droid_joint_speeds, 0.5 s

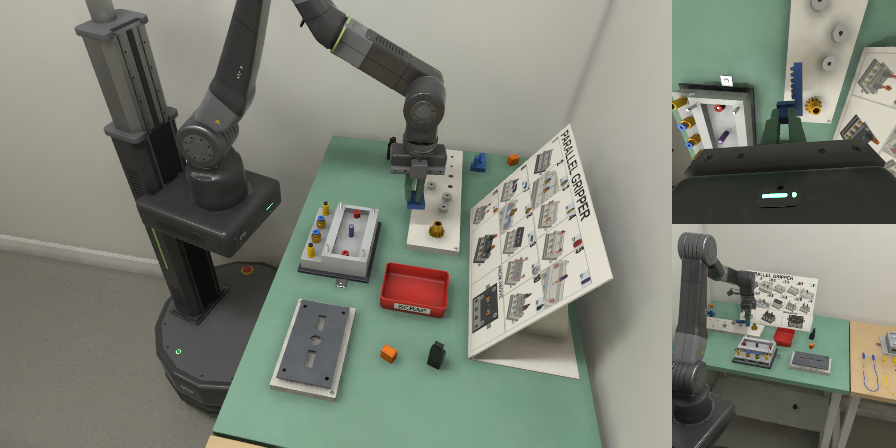R joints -14 34 83 0 62 81, 561 64 109, 0 1 -100, 92 40 1, 11. Torso joints 430. Base. Camera 773 -735 774, -33 65 -68, 89 45 -1

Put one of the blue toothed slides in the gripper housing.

[0.47, -0.29, 0.34, 0.00, -0.05, -0.22, 1.00, 0.000, 0.000, 0.000, 0.000]
